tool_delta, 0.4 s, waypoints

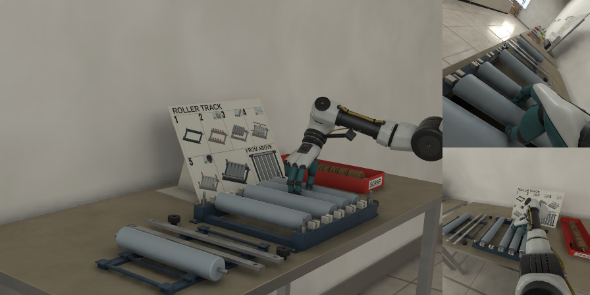R 248 470 1796, -3 100 -4, -61 -5 -79, 46, tips 15 16 124, 23 77 125, 6 76 125, -10 42 56, -22 42 51. Base. Camera 532, 1 19 98, 100 -5 0

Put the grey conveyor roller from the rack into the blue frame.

R500502460501500500505t500498500i500501500m500503500r500499504l500499503 B500500500
